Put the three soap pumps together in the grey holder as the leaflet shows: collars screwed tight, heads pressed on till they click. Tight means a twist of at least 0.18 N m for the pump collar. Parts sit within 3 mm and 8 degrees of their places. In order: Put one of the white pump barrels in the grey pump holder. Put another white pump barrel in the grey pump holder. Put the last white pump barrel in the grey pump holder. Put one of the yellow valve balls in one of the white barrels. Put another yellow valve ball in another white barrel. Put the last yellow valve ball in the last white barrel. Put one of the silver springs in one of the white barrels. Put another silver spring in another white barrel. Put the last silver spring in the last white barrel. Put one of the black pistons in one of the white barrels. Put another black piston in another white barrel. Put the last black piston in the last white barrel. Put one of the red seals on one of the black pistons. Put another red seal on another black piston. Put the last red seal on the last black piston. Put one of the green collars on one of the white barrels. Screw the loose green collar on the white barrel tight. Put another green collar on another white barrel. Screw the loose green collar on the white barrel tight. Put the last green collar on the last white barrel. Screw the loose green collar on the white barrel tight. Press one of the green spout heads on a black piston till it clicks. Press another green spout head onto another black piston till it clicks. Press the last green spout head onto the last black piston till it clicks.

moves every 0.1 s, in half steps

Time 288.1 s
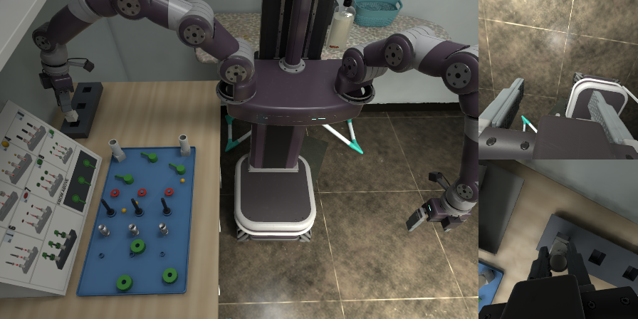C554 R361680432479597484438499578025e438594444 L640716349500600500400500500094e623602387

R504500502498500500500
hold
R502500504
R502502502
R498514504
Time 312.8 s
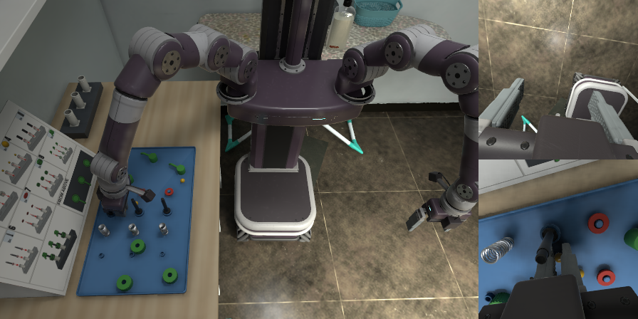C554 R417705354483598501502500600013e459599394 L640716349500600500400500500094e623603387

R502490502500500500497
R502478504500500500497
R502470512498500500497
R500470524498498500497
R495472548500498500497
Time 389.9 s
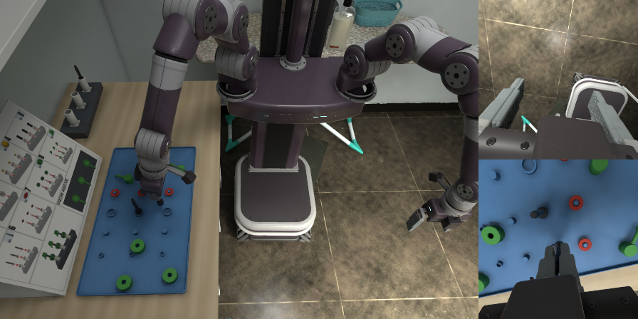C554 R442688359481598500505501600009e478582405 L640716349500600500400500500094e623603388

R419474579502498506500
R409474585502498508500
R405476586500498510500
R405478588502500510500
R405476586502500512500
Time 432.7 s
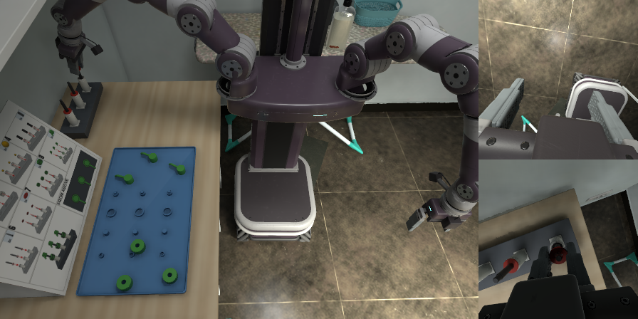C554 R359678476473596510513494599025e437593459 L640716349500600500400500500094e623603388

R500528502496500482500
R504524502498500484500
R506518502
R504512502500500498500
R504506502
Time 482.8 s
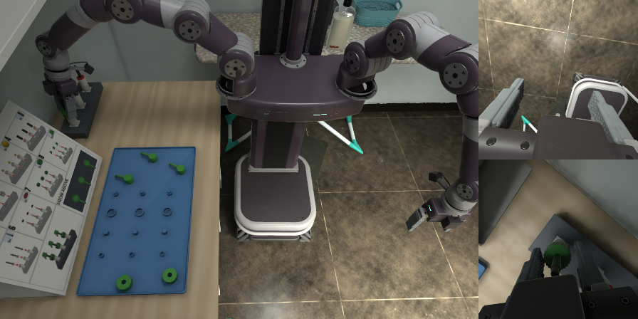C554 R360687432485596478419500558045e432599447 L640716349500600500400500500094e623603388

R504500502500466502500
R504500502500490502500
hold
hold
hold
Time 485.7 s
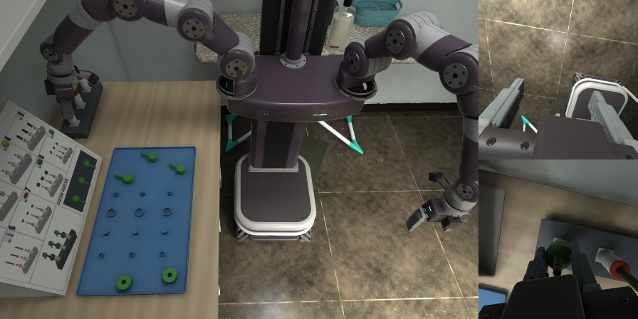C554 R360687432474596490461499592034e435595443 L640716349500600500400500500094e623603388

R502498502498546500500
R502500502498538500500
R502500502498524500500
hold
hold
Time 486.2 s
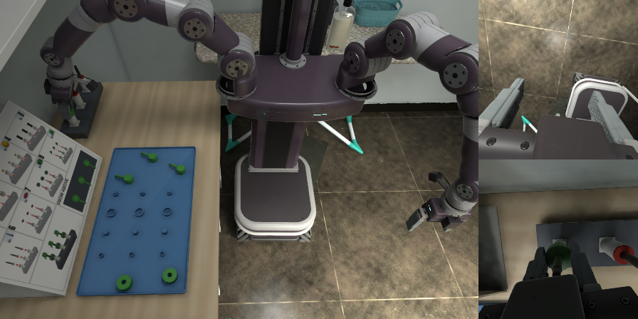C554 R360687432473596495482500598034e436594441 L640716349500600500400500500094e623603388

R504500502500504500515
R504500502500504500514
hold
hold
hold
hold
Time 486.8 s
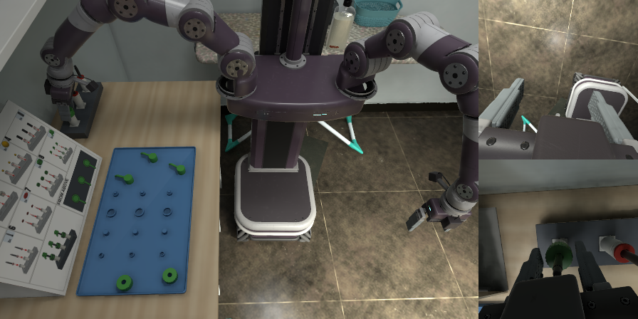C554 R360687432473596495484500599048e436594441 L640716349500600500400500500094e623603388

R502490502
R508482500
R532472493
R560466479500498500504
R581472451500496500500
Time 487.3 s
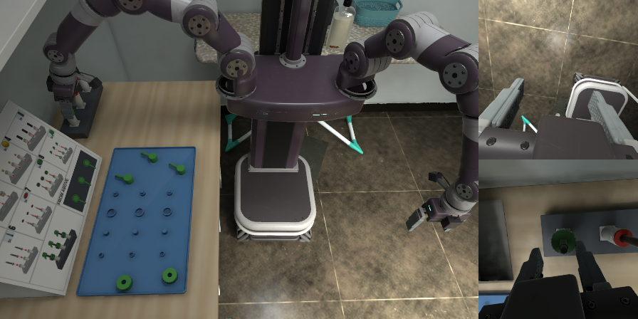C554 R367682430472596495483500599052e442587440 L640716349500600500400500500094e623603388

R591482425500494498500
R594494408500494498500
R592504397498494498500
R588508393498492498500
R586510393500492498500
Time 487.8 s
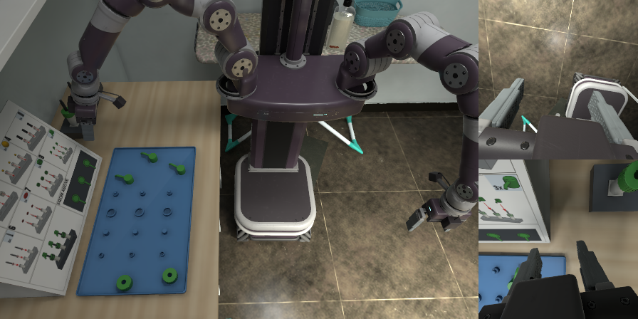C554 R390680404473596494478500597052e456579429 L640716349500600500400500500094e622603388

R586512391500492498500
R586512391498490498500
R586514391498490498500
R582516391498490498500
R582516391498490498500
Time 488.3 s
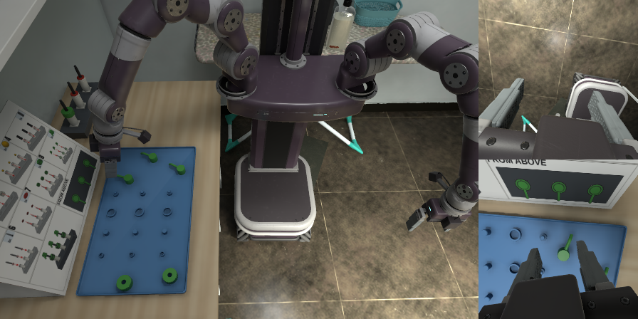C554 R410684377473596493471499596052e465580414 L640716349500600500400500500094e622603388

R582516389498490498500
R582516389498488498500
R582516389498488498500
R582516389498490498500
R582516389498490498500
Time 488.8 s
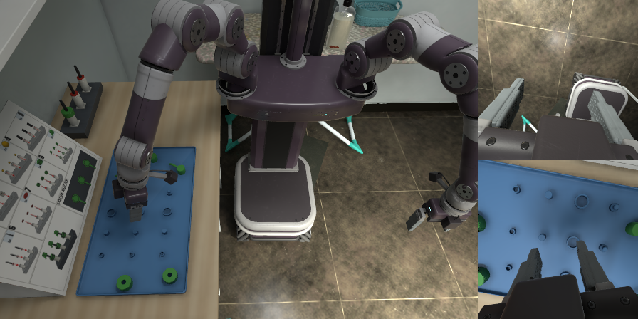C554 R433688343475596491461499592052e474587397 L640716349500600500400500500094e622603388

R584518391498488498500
R584518393498490500500
R580516399498492500500
R574514409496492498500
R557510431496494498500
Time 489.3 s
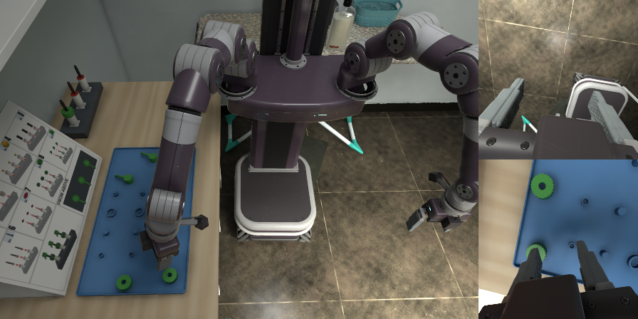C554 R454693315477597489454499589052e483601381 L640716349500600500400500500094e622603388

R537506453498496500500
R520502476498496500500
hold
hold
hold
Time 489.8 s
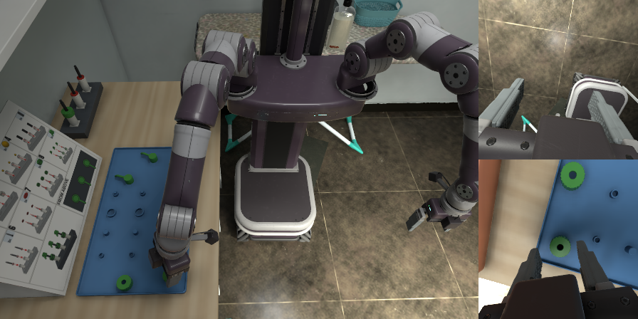C554 R458694308477597487452500587052e485605377 L640716349500600500400500500094e622603388

hold
hold
R502516504
R502532504
R502532504
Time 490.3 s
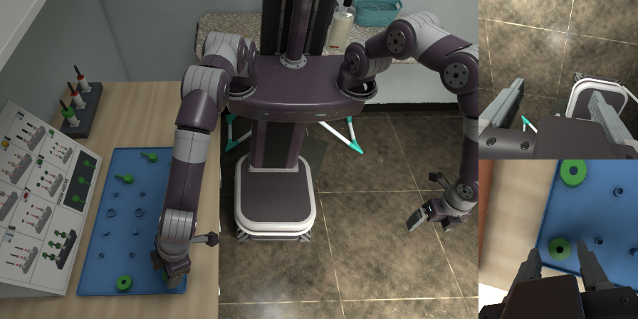C554 R458699308477597488452500587052e485608376 L640716349500600500400500500094e622603388

R502522504
R502514504
R502512504
R502508504
R502504502
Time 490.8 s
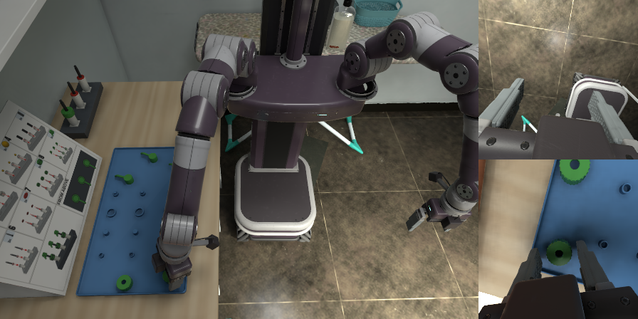C554 R458702308477597487451500587052e485610375 L640716349500600500400500500094e622603388

hold
R502500504
R502498504500500500476
R502498504
hold
hold
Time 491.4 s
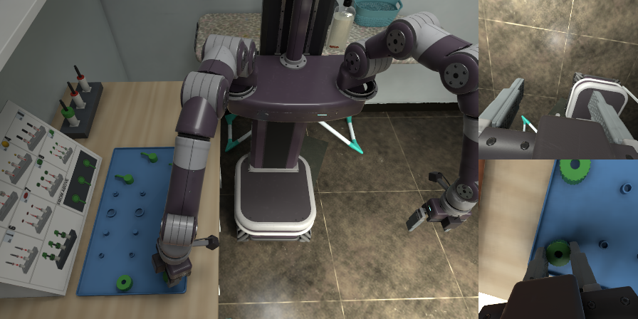C554 R458703308478597488451500587034e485611375 L640716349500600500400500500094e622603388

hold
R502498504500500500493
R502498504500500500504
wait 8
R502488506
R500476508
R494470516
R483470532
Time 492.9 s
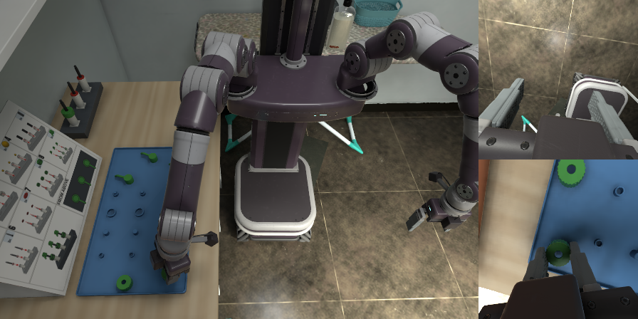C554 R458699309478597487451500587034e484607377 L640716349500600500400500500094e622603388

R465468557498500502500
R449468581498500504500
R438470599500500506500
R432472607500500506500
R430472609498500506500
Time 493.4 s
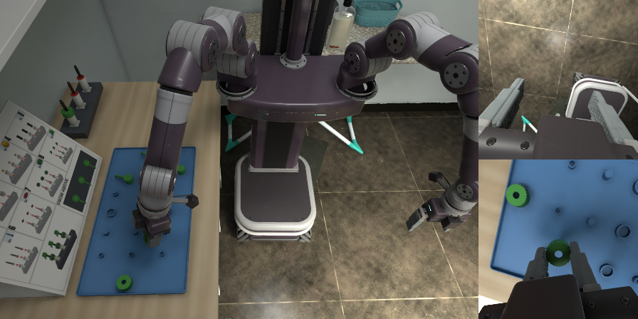C554 R445691328475596485451501587034e479591392 L640716349500600500400500500094e622603388

R428474609498500506500
R430474609500500508500
R430474609500500508500
R428474611498500508500
R426474611498500508500
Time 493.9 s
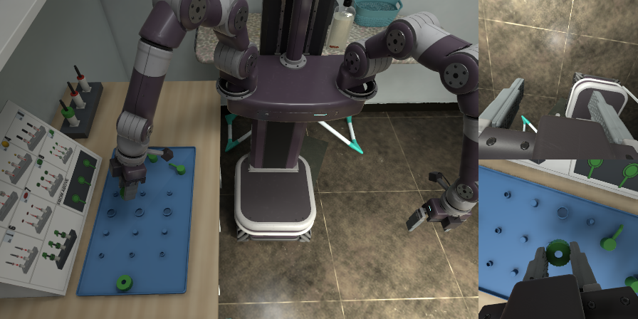C554 R424684361469593481450501587034e472579411 L640716349500600500400500500094e622603388

R428474611498502506500
R428472611500502506500
R426472611500502508500
R424472611498502508500
R424474613498502508500
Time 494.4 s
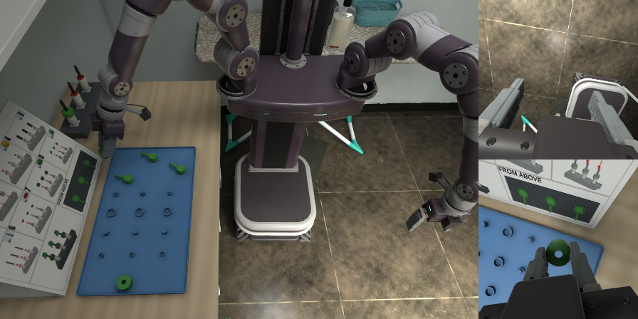C554 R404677390463591479451500587034e467572428 L640716349500600500400500500094e622603388

R424476615498504506500
R424478615498504506500
R426478615498504506500
R428478615500504506500
R428480613500504506500
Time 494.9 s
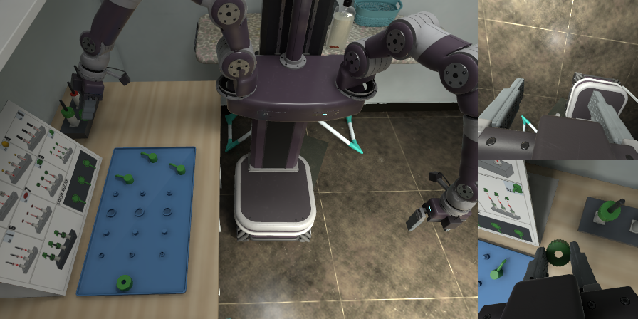C554 R384670420459588477453500588034e462574442 L640716349500600500400500500094e623603388

R426480611498504506500
R428482611498504506500
R432484605500504506500
R438488595
R453492573500502504500
